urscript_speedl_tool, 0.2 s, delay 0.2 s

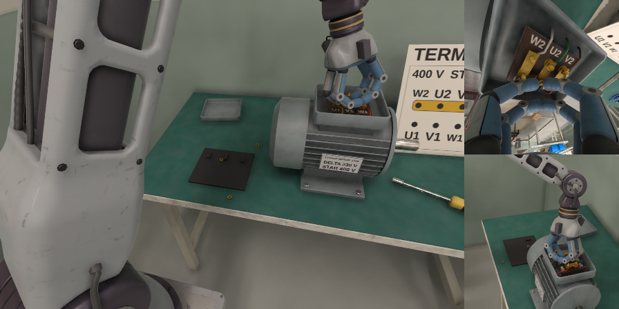R 250 302 467, 27 93 -24, 94 -20 29, 4, tips 19 -11 131, 18 10 132, -18 6 129, -18 -6 129. Base. Camera 535, -5 68 73, 100 7 0

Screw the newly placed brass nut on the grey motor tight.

speedl(in_tool([0.000, 0.000, 0.000, 0.00, 0.00, 0.00]), a=5)
rq_move(231)
set_thumb([0.000, -0.015, 0.000])
set_index([0.000, 0.019, 0.000])
set_middle([0.000, 0.017, 0.002])
set_ring([0.000, -0.016, 0.002])
set_base([0.000, 0.000, 0.00])
